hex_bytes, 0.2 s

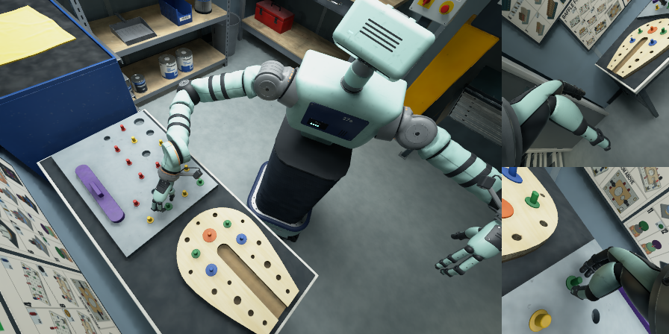R -188 741 305, 0 100 0, -52 0 -85, 28, tips 13 19 105, 17 59 106, 3 60 106. L 511 471 113, 0 100 0, 71 0 70, 81, tips 13 10 103, 18 -89 104, 3 -90 105. Base. Camera 794, 11 84 54, 99 -13 0

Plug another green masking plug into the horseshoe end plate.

800804861800800800A62800800800800800800800800800800800800800800800000800800800800800800800800800800800800
